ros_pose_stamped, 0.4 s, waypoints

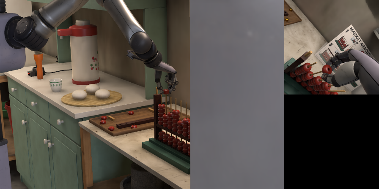R 255 -614 227, 0 0 -100, 91 -42 0, 17, tips 13 26 104, 20 56 105, 5 53 104, -9 36 47. Base. Camera -1053 -1510 628, 77 59 -25, 60 -80 -3
pose: {position: {x: 0.2554, y: -0.6143, z: 0.2267}, orientation: {x: 0.844, y: 0.537, z: -0.001, w: 0.000}}
gripper: {position: 0.0166}
thumb: {thumb_x: 0.0126, thumb_y: 0.0255, thumb_z: 0.1041}
index: {index_x: 0.0201, index_y: 0.0563, index_z: 0.1052}
middle: {middle_x: 0.0048, middle_y: 0.0533, middle_z: 0.1043}
ring: {ring_x: -0.0086, ring_y: 0.0359, ring_z: 0.0468}
base: {forward: 0.0000, left: 0.0000, turn_left: 0.000}

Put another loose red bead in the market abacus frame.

pose: {position: {x: 0.2564, y: -0.6132, z: 0.2198}, orientation: {x: 0.844, y: 0.536, z: -0.001, w: -0.002}}
gripper: {position: 0.0022}
thumb: {thumb_x: 0.0133, thumb_y: 0.0350, thumb_z: 0.1016}
index: {index_x: 0.0189, index_y: 0.0483, index_z: 0.1031}
middle: {middle_x: 0.0055, middle_y: 0.0515, middle_z: 0.1035}
ring: {ring_x: -0.0085, ring_y: 0.0359, ring_z: 0.0468}
base: {forward: 0.0000, left: 0.0000, turn_left: -0.001}
